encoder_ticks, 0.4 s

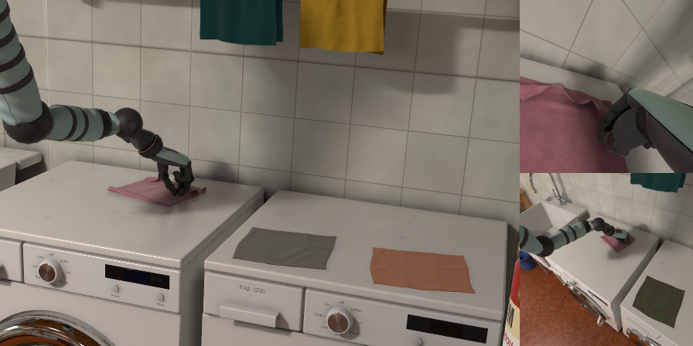R joints 5 21 66 36 -42 3, 582 -172 16, 10 -9 -99, 72 -68 14, 0, tips 16 41 122, 21 55 124, 5 53 124, -11 40 63, -27 38 57. Torso joints 485. Base. Camera -1183 -929 621, 92 28 -28, 30 -95 5
2104,2285,2794,2459,1566,2083,0,16,41,122,21,55,124,5,53,124,-11,40,63,-27,38,57,485,0,0,2048

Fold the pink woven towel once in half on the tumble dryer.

2118,2309,2769,2444,1539,2083,17,15,31,124,21,63,125,5,63,125,-11,40,66,-27,38,59,485,0,0,2048
